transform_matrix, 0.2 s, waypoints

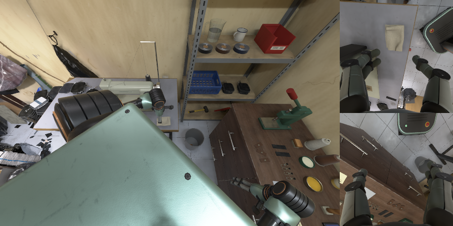R 345 -238 949, 0 0 -100, 0 100 0, 126, tips 0 -75 146, 12 74 147, -12 74 147. L 329 374 974, 12 13 -99, -67 -72 -17, 70, tips 0 44 145, 12 -43 146, -12 -43 146. Camera 100 51 1623, 37 38 -84, 72 -70 0
right matrix: -1.000 -0.001 -0.002 0.345 -0.001 1.000 -0.002 -0.238 0.002 -0.002 -1.000 0.949; gripper: 0.126; thumb: 0.000 -0.075 0.146; index: 0.012 0.074 0.147; middle: -0.012 0.074 0.147
left matrix: 0.732 -0.671 0.115 0.329 -0.681 -0.721 0.127 0.374 -0.002 -0.172 -0.985 0.974; gripper: 0.070; thumb: 0.000 0.044 0.145; index: 0.012 -0.043 0.146; middle: -0.012 -0.043 0.146

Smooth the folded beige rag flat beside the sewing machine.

done
